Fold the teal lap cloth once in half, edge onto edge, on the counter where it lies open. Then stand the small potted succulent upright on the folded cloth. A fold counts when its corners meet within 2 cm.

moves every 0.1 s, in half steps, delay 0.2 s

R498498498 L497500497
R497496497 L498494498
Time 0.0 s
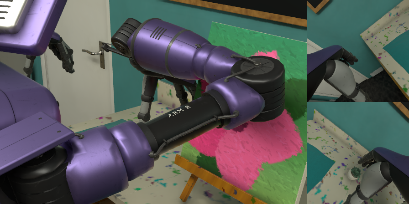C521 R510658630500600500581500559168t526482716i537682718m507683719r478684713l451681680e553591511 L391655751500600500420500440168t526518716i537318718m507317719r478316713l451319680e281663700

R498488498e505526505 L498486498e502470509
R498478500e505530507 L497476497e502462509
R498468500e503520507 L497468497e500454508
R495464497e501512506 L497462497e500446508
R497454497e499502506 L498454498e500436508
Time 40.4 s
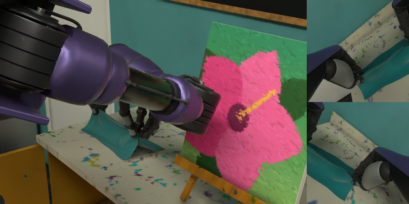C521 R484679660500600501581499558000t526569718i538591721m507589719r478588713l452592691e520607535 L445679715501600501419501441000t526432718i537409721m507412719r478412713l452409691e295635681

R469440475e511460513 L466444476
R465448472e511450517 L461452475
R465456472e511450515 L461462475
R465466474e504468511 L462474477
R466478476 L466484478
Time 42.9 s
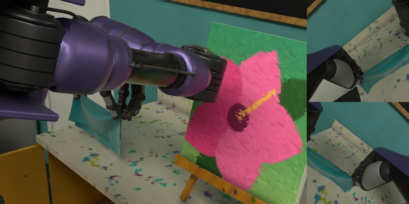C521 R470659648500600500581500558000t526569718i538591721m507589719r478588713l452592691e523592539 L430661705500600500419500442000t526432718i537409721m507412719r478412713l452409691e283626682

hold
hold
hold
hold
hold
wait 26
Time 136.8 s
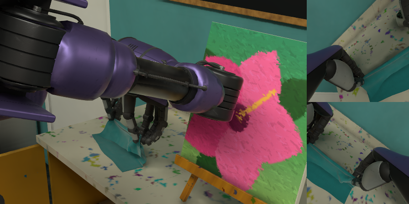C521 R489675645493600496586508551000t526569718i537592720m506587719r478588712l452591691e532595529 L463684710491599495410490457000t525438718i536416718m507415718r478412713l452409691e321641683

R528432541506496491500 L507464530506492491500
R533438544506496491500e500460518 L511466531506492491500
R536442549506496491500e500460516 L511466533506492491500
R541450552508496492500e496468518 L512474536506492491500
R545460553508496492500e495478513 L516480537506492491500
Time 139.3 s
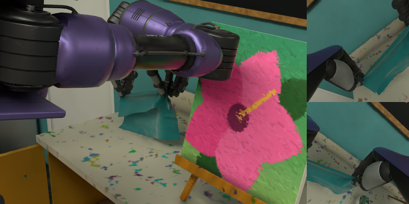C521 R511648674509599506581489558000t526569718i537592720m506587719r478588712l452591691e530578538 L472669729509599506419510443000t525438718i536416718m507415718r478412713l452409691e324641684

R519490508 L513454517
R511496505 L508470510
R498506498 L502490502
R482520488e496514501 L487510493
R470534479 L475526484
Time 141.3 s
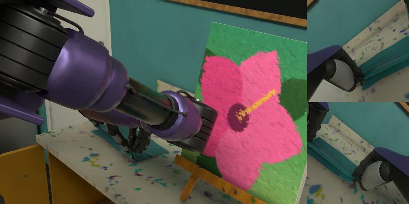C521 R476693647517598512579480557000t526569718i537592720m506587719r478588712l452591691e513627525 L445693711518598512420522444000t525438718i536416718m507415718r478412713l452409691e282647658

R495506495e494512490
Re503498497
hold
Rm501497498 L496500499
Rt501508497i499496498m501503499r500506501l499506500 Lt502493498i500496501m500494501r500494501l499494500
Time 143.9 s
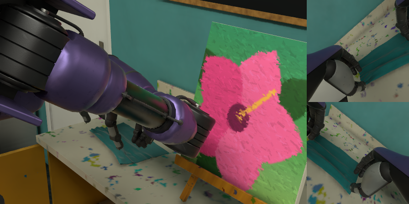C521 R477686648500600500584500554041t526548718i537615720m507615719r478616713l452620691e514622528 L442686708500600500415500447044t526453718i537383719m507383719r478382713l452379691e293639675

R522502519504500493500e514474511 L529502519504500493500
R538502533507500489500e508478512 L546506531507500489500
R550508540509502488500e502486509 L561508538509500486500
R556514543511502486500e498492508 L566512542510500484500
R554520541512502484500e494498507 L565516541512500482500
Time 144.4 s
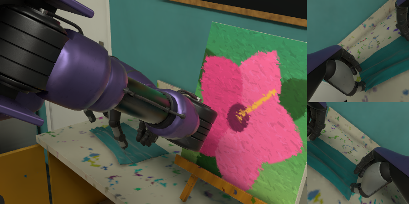C521 R484687653506600503584493553041t526548718i537615720m507615719r478616713l452620691e516617530 L451687713505600503415506447044t526453718i537383719m507383719r478382713l452379691e299643675

R547526537511502486500e492502506 L555522537510500482500
R538530531510500490500 L546528531510500484500
R526530520508500494500 L534528520
R514524509 L520526511
R505516503 L509518504
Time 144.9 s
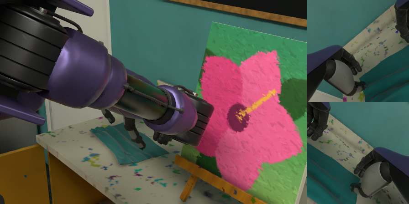C521 R498695664517598509584481551041t526548718i537615720m507615719r478616713l452620691e514618532 L467694724515598509416518449044t526453718i537383719m507383719r478382713l452379691e308648672

R500512500 L502512500
R503508503 L505506503
R513508507 L513504507
R526508514 L524504514
R533508518e500490510 L531504519
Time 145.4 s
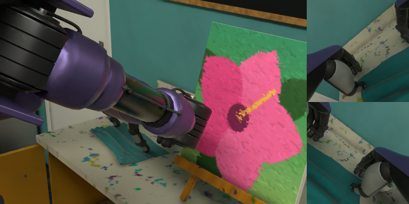C521 R500697666517598511584480551041t525549717i537615720m507615719r478616713l452620691e513618532 L470697726517598510416520449044t526453718i537383719m507383719r478382713l452379691e310649671

R539508519t501500500 L534504522
R542508522 L538504523
R540508521 L538504523503500497500
R537506519 L534504520
R531506515t501500501 L529504517
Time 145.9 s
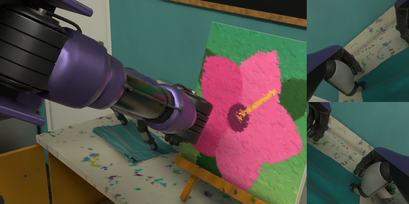C521 R509697672516598510584481551041t526548717i537615720m507615719r478616713l452620691e514615534 L479697731516598510416519449044t526453718i537383719m507383719r478382713l452379691e321649674

R526506512e494494509 L522504513
R515506505 L513504507
Rt501501500
hold
Rt500501500
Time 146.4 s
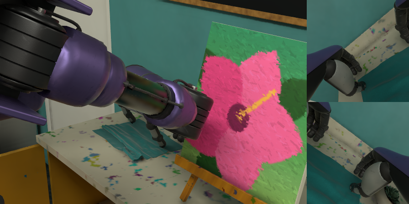C521 R515697675516598510584481551041t527548718i537615720m507615719r478616713l452620691e515613534 L485697735517598510416520449044t526453718i537383719m507383719r478382713l452379691e327649675

hold
Lt501499500
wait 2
R504508501 L504504501
R511508505 L509504506t500500501
R522508511 L518504512
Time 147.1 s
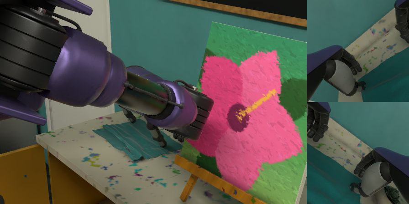C521 R515697675517598511584480551040t527549718i537615720m507615719r478616713l452620691e515614534 L486697735518598511416521449043t526453717i537383719m507383719r478382713l452379691e327649675

R529508515t499500500 L525504516
R533508516 L531504517
R533508516 L531504517
R531508515 L529504517
R530508513 L527504516
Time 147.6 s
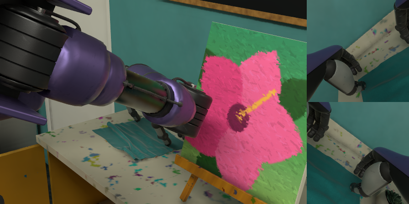C521 R521697679516598510584481551040t526549718i537615720m507615719r478616713l452620691e514612537 L492697739517598510416520449043t526453718i537383719m507383719r478382713l452379691e335648677

R524508512t500500499e486494515 L522504513t500500499
R519508508 L516504510
R512506503 L509504506
R504506499t501499500 Lt500501500
hold
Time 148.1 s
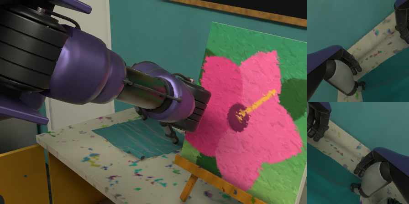C521 R527698683516598510584481551040t526549717i537615720m507615719r478616713l452620691e513610538 L498697743517598510416520449043t526453717i537383719m507383719r478382713l452379691e341647678

R500506498t501500501
Rt501500501 Lm500501500r500501500
R498498498 L497494497t500498500i500501500r500506500l500506500
R497488495 L493482494t501491498i500505499m500503499
R490474490500500500500 L484470488500500500500t501483496i499509498m500505498
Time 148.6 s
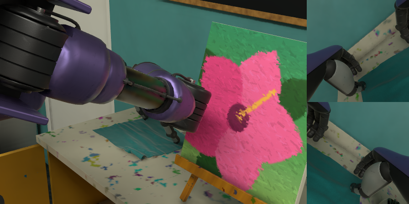C521 R528697683517598511584480551041t526548717i537615720m507615719r478616713l452620691e514610538 L498697743518598511416521449043t526453717i537383719m507383719r478383713l452379691e340648677

R479462483497500503500 L473464482497500505500t501482496i499510498m500505499r500502500l500502500
R469464475494500507500 L461466473494500509500t499505502i500498501m500499501r500501500
R461472471491500512500e505488503 L452472467491500512500t499514504i501493502r500495500l500496500
R455482463489500514500t499500500e506490501 L443484462490502516500m500497501
R448488458488500516500e502498500 L437490459488502518500
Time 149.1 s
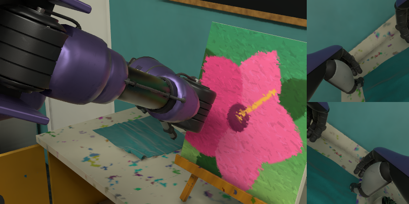C521 R523690679514599510584483551041t527548718i537615720m507615719r478616713l452620691e518609535 L491690738515598509416517448027t527442716i536390719m507387719r478389713l452385691e334646679

R446502457488500516500e496504499 L435502459488502518500
R453516461489498514500e501490504 L441514462490500516500
R463528471490498510500e500486510 L454526469491500512500
R476534480e492498510 L464536478494502509500
R484536488e486510507 L478540487
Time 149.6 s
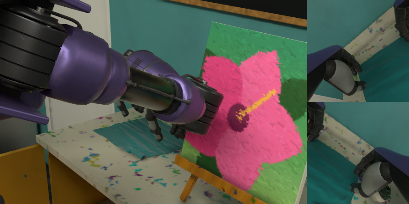C521 R510691668502600503585497552041t526548718i537615720m507615719r478616713l452620691e521608533 L475690727504600502415504447040t526451718i537385719m507385719r478384713l452381691e325645680

R491530494 L489534493
R497522497 L497526497
R498514498 L498516498
R498506498 L497508497
Rt501500500
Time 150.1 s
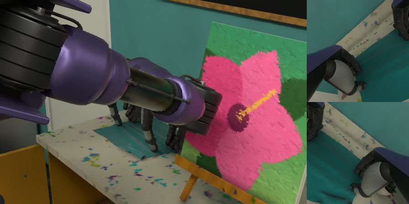C521 R507699667500600500585500552041t526548718i537615719m507615719r478616713l452620691e519610533 L472699725501600500414501448040t526452718i537385719m507385719r478384713l452381691e323646678

Rt501500500 L498504500
hold
Ri500499500m500499500l500499500 Lt500499500i500501500m500501500r500501500
Rt501505500i500495500m500495500r500495500l500494500 Lt500494500i500505500m500505500r500506500l500504500
hold
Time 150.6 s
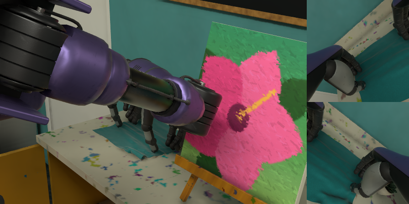C521 R507699666500600500585500552041t526548718i537615719m507615719r478616713l452620691e519610533 L472699725500600500414500448039t526451718i537385719m507385719r478384713l452381691e323646678

Ri500494500m500495500r500495500l500494500 Li500506500m500505500r500506500l500504500
Rt500505500i500495500m500495500r500495500l500494500 Lt500495500i500505500m500505500r500506500l500504500
Rt500505500i500495500m500495500r500495500l500494500 Lt500495500i500506500m500505500r500506500l500504500
Rt500506500i500494500m500495500r500495500l500494500 Lt500495500i500506500m500505500r500506500l500504500
Rt500507500i500494500m500495500r500495500l500494500 Lt500494500i500506500m500505500r500506500l500504500
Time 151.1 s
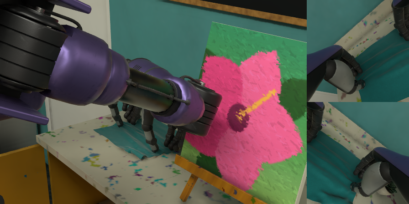C521 R507699666500600500585500552030t526552718i537608720m507608719r478609713l452610692e519610533 L472699725500600500414500448026t526445718i537393720m507393719r478393713l452387691e323646678

Rt500508499i500494500m500495500r500495500l500494500 Lt500494500i500506500m500505500r500506500l500504500
Rt500508499i500494500m500495500r500495500l500494500 Lt500494500i500506500m500505500r500506500l500504500
Rt500508499i500494500m500495500r500495500l500494500 Lt500493500i500506500m500505500r500506500l500504500
Rt500506500i500494500m500495500r500495500l500494499 Lt500493500i500506500m500505500r500506500l500504500
R498506498500500500500t500505500i500494500m500495500r500495500l500494499 Lt500493499i500507499m500505500r500506500l500504500
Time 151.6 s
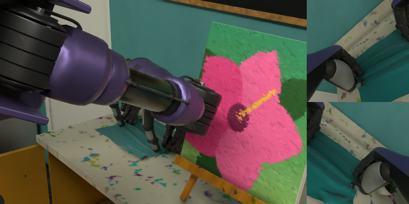C521 R507699667500600500585500552013t526560718i537598720m507600719r478601713l452601692e519610533 L472699725500600500414500448010t526439718i537403720m507401719r478403713l452393691e324646678

Rt500506500i500493500m500495500r500495500l500494500 Lt500492499i500507499m500505500r500506500l500504500
Rt501507500i500493500m500495500r500495500 Lt500493499m500506500l500504500
Rt501507499m500494499r500495500 Lt500498500i499504500m500506500l500504500
Rt500508499m500495500r500495500 Lt500495498i499503499m500501499l500507500
Rt500508499r500496500 Lt501491497i499506498m500501499l500508500
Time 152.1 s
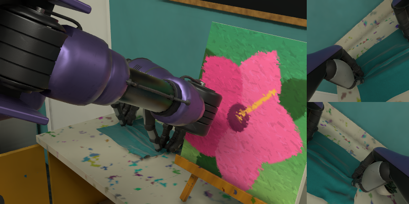C521 R507699667499600500585500552000t526566719i537589720m507591720r478593713l452592691e519610532 L472699725500600500414500448000t526432719i538409720m507409720r478411713l452400691e323646678

Rt500509499 Lt501487497i499507498m500501499
Rt501509499
R501508496t501507497i500498499m500498499
Rt501511496i499496498
Rt502513495m500497498 Lt502489496
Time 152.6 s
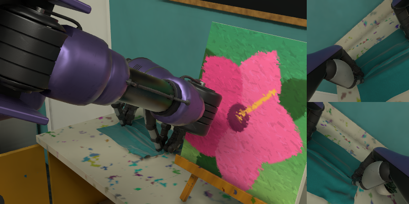C521 R507699667499600500585501552000t525569719i537587720m507588720r478588713l452592691e519610532 L472699725500600500414500448000t525430719i537410720m507412718r478411713l452408691e323646678

Rt502514496i499497499
Ri500497499
hold
hold
hold
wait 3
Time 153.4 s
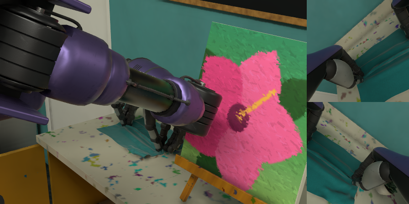C521 R507699667499600500585501552000t525569719i537586719m507586719r478588713l452592691e519610532 L472699725501600500414501448000t525428717i537410720m507411719r478411713l452408691e323646678

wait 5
Lm500502499
R501506496t502516495i499496498 Lt502489497i500508497
R501498496t502518495i499494498m500497499 L496494499t502486496i499510497m501503499
R501486496t502519495 L496484499t502486496
R498470498 L498470498
R497456497 L497456497
R495446497e506474512 L495444497t503487496
R493440496t503516495e508470512 L493438496i499511496m500502499
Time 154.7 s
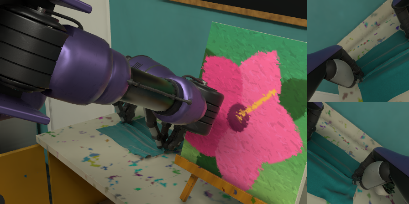C521 R507694666500600501585500552000t524572718i537588720m507585719r478588713l452592691e521609532 L471694725501600500414501448000t524426717i537409721m508412719r478411713l452409691e323645680

R489432493e505472513 L489434493
R484428490e506472512 L484430490t502501500i500502499m500497500r500497500l500498500
R477430485t502501499i500503499m500506500r500504500l500504500e506472512 L476428486i500500499l500496500
R468434480e509460514 L468432480
R457444474e513448517 L456444476t502493499i499504498m500501500
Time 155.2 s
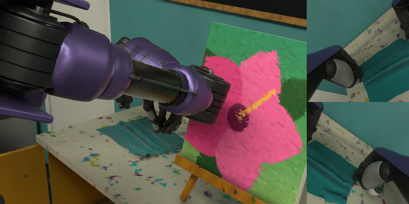C521 R504676664500600502585499552000t525572718i537590720m507587719r478589713l452593691e525601533 L468676723502600501415502448000t525427717i537409720m507410719r478409713l452407691e322640684

R447452470t502506498i499497499m501500500e507460516 L447454470497500503500t502496499i499503498m500501500
R440464464t501504499m500499500e497484512 L440466464t501498500i500503499
R437474461i500497499m500499500e490500510 L437476463t501500500i500503499m499500500
R437486463i500497499e488506510 L437488463i500503499
R440492466e488508510 L438494466i500502499
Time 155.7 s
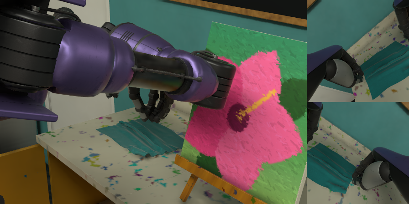C521 R491665656501600503585498552000t525573717i537592720m507591719r478592713l452596691e527594534 L455664715503600501415503448000t525427718i537407720m507409719r478408713l452405691e309637685

R447498470e488508510 L445500469
R455498473 L454500475m501500500
R464500478 L464502479
R473502484t501502499i500498499 L473502484
R484500490 L484502490t501499499
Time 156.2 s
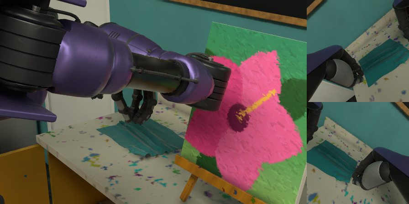C521 R478663648501600502585499552000t525573717i537592720m507591719r478592713l452596691e525596536 L442663707502600501415503448000t525427718i538407720m507409719r478408713l452405691e296635682

R493500496
Rt501503499 Lt501498499i499503499
hold
R500500500 L498500500r500499500
R511504507t501495501i500505501m500507501r500507500l499506500 L510504508t501503500i500497500m500495500r500494500l499495501
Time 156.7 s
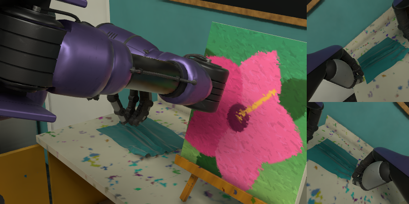C521 R477664647500600500585500552000t525573717i537592719m507591719r478592713l452596691e524597536 L441663706500600500415500448000t525427717i537408720m507409719r478408713l452405691e295634682

R526510514t501482501i500518502m500514501r500512499l498516501 L527510518t501514501i500488501m500493499r500489499l499488501
R540516523t501476501i501521501m500519500r501519500l500516500e510496492 L539516525t501520501i500482500m500485499r500484500l497482500
R549520528t500479500i500518500m500515499r501513499l501519499e510496492 L545520527m500483501r500488500l499485500
R551524530i499510499m500514500r500514501e508502490 L551524530i500492499r500490500l501491500
R554528533i499505499e506506491 L554528533t500503500l502497500
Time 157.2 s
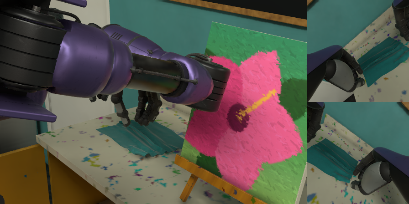C521 R485668652500600499585501552035t526550718i538613721m507610719r479610712l451614691e525596536 L449667711499600499414499448026t526445718i537391720m507394718r478392713l450387691e304636684

R560538534t501499500l500503500e502512492 L560538536
R562548534e500516492 L561548538
R557556531r500501500e495520493 L554554535
R548558525e491524496 L545556527
R533556518e489528495 L531558517
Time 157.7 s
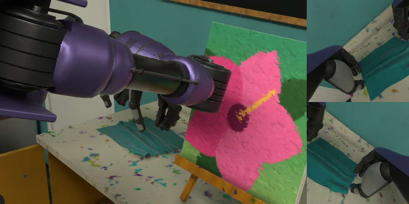C521 R500679662499600497585503553046t526546718i537618720m507618719r478619713l452623691e525598535 L465679721497600498414496449033t526448718i537389719m507388720r478387713l452384691e320640684

R520556511e486530497 L520558513
R509552506e486530497 L509554506
R502546502e484528498 L502548500
R498538498e486524499 L497540497
R497530497 L497532497
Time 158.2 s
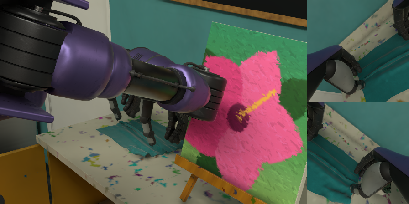C521 R506694666499600498585502552046t526546718i537618720m507618719r478619713l452623691e522603534 L471694725499600498414498449033t526448718i537389719m507388720r478387713l452384691e324644680

R497522497 L496524499
R497514497 L496516499
R498506498
L497504497
Lm499500500
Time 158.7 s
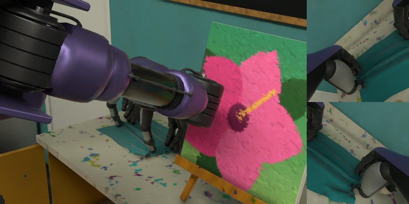C521 R506699666500600500585500552046t526546718i537618719m507618719r478619713l452623691e521606534 L471699725500600500414500448033t526448718i537389719m507388719r478387713l452384691e322646678

hold
Rt500496500i500505500m500504500r500504500l500504500 Lt501504500i500496501m499496500r500497500l500497500
Rt500490500i500511500m500511500r500508500l500508500 Lt501514499i500488500m500486499r500488500l500488500
Rt500488500i500512500m500512500 Lt501518500i500487500m500483499r500487500l500487500
Rt500489500i500510500m500510500 Lt500517500i500488500m501487500
Rt500493500 Lt500511500i500492500m500497500r500497500
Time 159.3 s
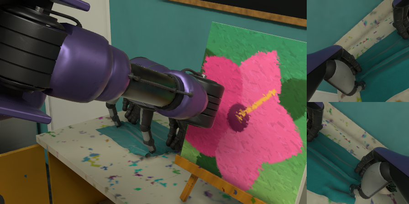C521 R506699666500600500585500552061t526539717i537626719m507627719r478626713l452630691e521606534 L471699725501600500414500448055t527459717i537379719m506376719r478377713l452373691e322646678

R497504497 Lt500506500m500503501
Rt501507500i500498500m500500501r500499500l500499500 Lt500493500i500502500m500500501r500504500l500503500
Rt501520497i500491499m500496499 Lt501480498i500509499m500501499
Rt502532494i500485498m500492499 Lt502469495i499515498m500504499l500503500
Rt502529493i500485497m500491498r500498500l500498500 Lt502470493i499515497m500506498
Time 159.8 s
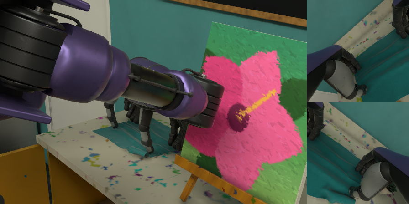C521 R506699666500600500585500552061t527542717i537628719m507630719r478626713l452630691e521606534 L471699725501600500415500448059t527460717i537376719m507373719r478377713l452373691e322646678

Rt501513498i500491499r500496500l500496500 Lt501485497i500509499r500502500l500503500
Rt500498502i500498501m500496501r500494500l500494500 Lt498523505i501488502m500498502r500496500l500497500
Rt499489504i500502501r500494500l500494500 Lm500495503
Rt499490503i500502501r500494500l500494500 Li500486502r500496500
Rt499492503i500502501m500499501r500495500l500495500 Lt500509501i500493501m500496501
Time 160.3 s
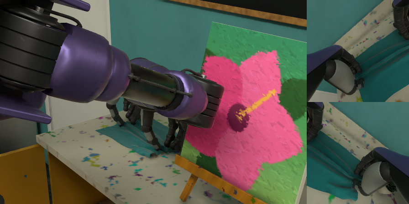C521 R506700666500600500585500552029t528562714i537614718m507620718r478620713l452624691e521606534 L471699725501600500415501448050t527454717i537379719m507376719r478375713l452372691e322646678

Rt499494502i500502501 Lt500505501i500499500m500497501
Rt500495501 Lt500505501i500501500
Rt500496501r500499500l500498500
hold
Rt500497501
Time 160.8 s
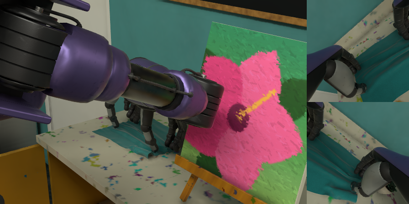C521 R506699666500600500585500552038t527553716i537617719m507619719r478615713l452618691e521606534 L471699725500600500415500448061t526462718i537375719m507374720r478374713l452371691e322646678

Rt500500501m500499500 Lt500495500i500505500m500505500r500505500l500505500
Rt500503499i500498500m500498500 Lt500494500m500506500
Rt500506499i500497500 Li500505500r500505500l500505500
Ri500496500m500498500r500499500 Lt500494500i500505500m500506500r500505500l500505500
Rl500499500 Lt500494500i500505500m500506500l500505500
Rt500502500i500497500m500498500r500498500l500498500 Lt500494500i500505500m500506500r500505500l500505500
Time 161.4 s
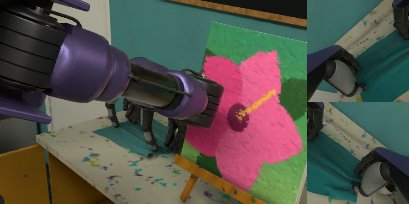C521 R506699666500600500585500552031t527558716i537614719m507617719r478614713l452617691e521606534 L471699725500600500415500448051t526458718i537381719m507381720r478380713l452377691e322646678

Rt500502500m500498500r500498500 Lt500493500i500505500m500506500r500505500l500505500
Rt500503500i500498500m500498500r500498500l500498500 Lt500493499i500505500m500506500r500505500l500506500
Ri500498500m500498500r500498500l500498500 Lt500492499i500505500m500506500r500505500l500506500
Rt500502500i500497500m500498500r500498500l500498500 Lt500493499i500505500m500506500r500505500l500506500
Rt500502500m500498500r500498500l500498500 Lt500495500i500505500m500505500r500505500l500506500
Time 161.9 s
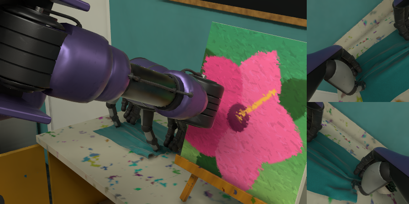C521 R506699666500600501585499552025t527562716i537611719m507614718r478611713l452615691e521606533 L471699725500600500415500448034t526450718i537389719m507391719r478388713l452386691e323646678

Rt500502499i500497499m500498500r500498500l500498500 Lt500495500i500505500m500505500r500505500l500506500
Rt500502499m500498500r500498500l500498500 Lt500495500i500505500m500505500r500505500l500506500
Rt500502500i500498500m500498500r500498500l500498500 Lt500494500i500505500m500505500r500505500l500506500
Rt500501500 Lt500493500i500505500m500506500r500505500l500506500
Lt500492500i500505500m500506500r500505500l500506500
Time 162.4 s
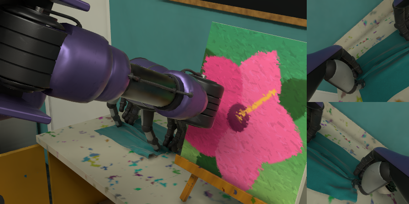C521 R506700666500600501585499552018t527565715i536608718m507611718r478608713l452611691e521606534 L471699724500600500415500448021t526446718i537397720m507399720r478397713l451396691e322646678

Rt500502500i500499500m500499500r500499500l500499500 Lt500491499i500506500m500506500r500505500l500506500
Lt500491499i500506500m500506500r500505500l500506500
Ri500499500m500499500r500499500 Lt500491499i500506500m500506500r500505500l501506500
Ri500498500m500498500r500498500l500499500 Li500506500m500506500r500505500
Rt499501500 Lt500492499i500507499r500505500
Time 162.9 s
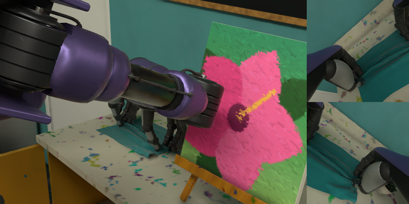C521 R506699666500600501585499552015t528567715i536607718m507609718r478607713l452610691e521606533 L471699725500600500415500448003t526437718i537406720m507409720r478405713l452406692e323646678

Ri500498500l500498500 Lt500491499r500505500
Rt500502500m500499500r500499500 Lr500504500
Rm500499500 Lt501493498m500501499
Ri500499500r500499500l500499500 Lt501489496i499507498m500503498
Rt500501500i500498500m500498500r500498500l500499500 Lt502486495i499509497
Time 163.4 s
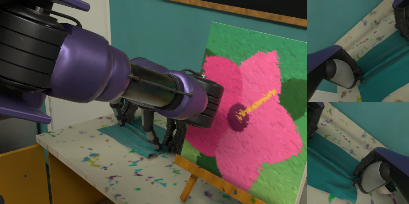C521 R506699666500600501585500552011t527569715i536604718m507607718r479604713l452608691e521606533 L471699724500600500415500448000t526433719i537409720m507412720r478412713l452408691e322646678

Rl500498500
Rt500502500
Rm500499500r500499500
Ri500499499m500499500l500499500
Rt500501499r500499500l500499500
Ri500498500m500499500
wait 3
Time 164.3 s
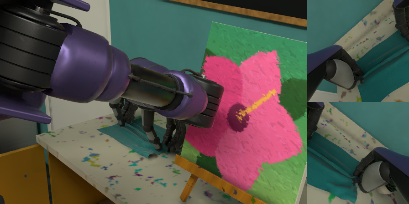C521 R506700666500600500585500552004t528571714i536600718m507604718r479602713l452605691e521606534 L471699725500600500415500448000t526433718i537410720m507413719r478412713l452408691e322646678

hold
R497500497 L498502500
R497496497 L498500500
L498498500
R498494500 L498494500
R498492500 L498492500
R498488500 L498490500
R498486498 L498488500
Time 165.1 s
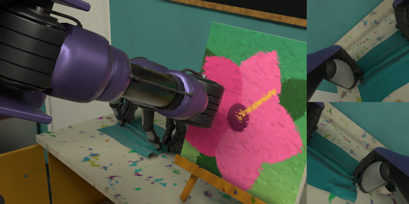C521 R506699666500600500585500552004t528571714i536600718m507604718r479602713l452605691e521606534 L471698725500600500415500448000t526433718i537410720m507413719r478412713l452408691e322646678

R498484498 L498482500
R498478498 L498476500
R497472497 L498472498
R498470500 L497470497
R498472500e499484512 L497472497
